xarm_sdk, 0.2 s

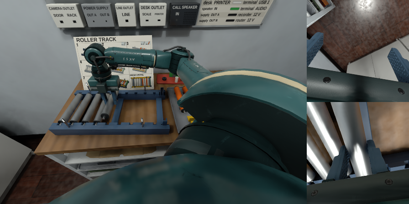R 469 -216 84, -7 7 -99, -76 -65 1, 31. L 433 340 256, 0 0 -100, 0 100 0, 110. Base. Head -50 45. Camera 82 -62 454, 46 -53 -71, -76 -65 0
right.set_servo_cartesian([469.3, -216.4, 83.9, 179.7, 6.0, -49.2])
right.set_gripper_position(242)
left.set_servo_cartesian([433.3, 340.5, 256.5, -179.9, 0.0, 179.9])
left.set_gripper_position(850)
base.move(0.0, 0.0, 0.0)
head.move(-49.5, 45.3)

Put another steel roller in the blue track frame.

right.set_servo_cartesian([469.9, -217.2, 68.9, 179.8, 5.9, -49.2])
right.set_gripper_position(149)
left.set_servo_cartesian([432.9, 340.3, 256.7, -179.9, 0.1, 179.9])
base.move(-0.1, 0.0, 0.0)
head.move(-49.4, 45.3)
